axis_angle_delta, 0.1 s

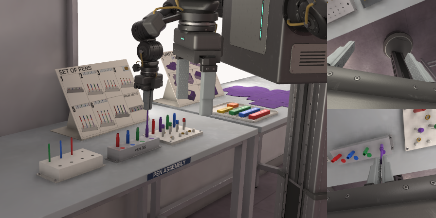R 263 -515 1022, 1 -2 -100, -83 -55 0, 5. L 434 414 1271, 0 0 -100, 0 -100 0, 110. Base. Camera 730 1197 1465, -29 -93 -25, -96 29 3

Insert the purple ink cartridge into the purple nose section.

right position: 0.0 0.0 -2.6; rotation: 0.48 -0.68 -0.56 0.1; gripper: 0.0
left position: 0.0 0.0 0.0
base: 0.0 0.0 0.0
